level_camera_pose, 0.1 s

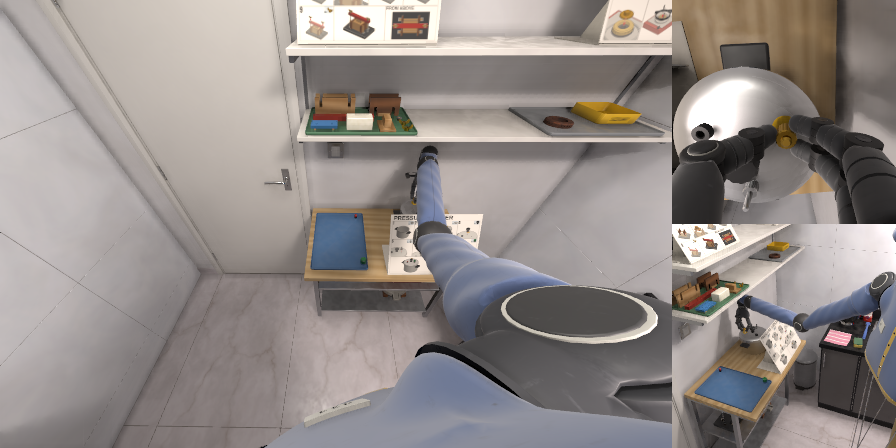R 438 768 986, 0 100 1, 16 -1 99, 13, tips 0 -19 176, 15 14 176, -15 18 178. Base. Head -26 44. Camera 951, 0 70 71, 100 0 0
R609692497500600501516499599013t500500500i500500500m500500500 B500500500 E500500

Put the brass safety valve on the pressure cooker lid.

R609693497500600501516499599000t500506498i500497499m500494498 E501500
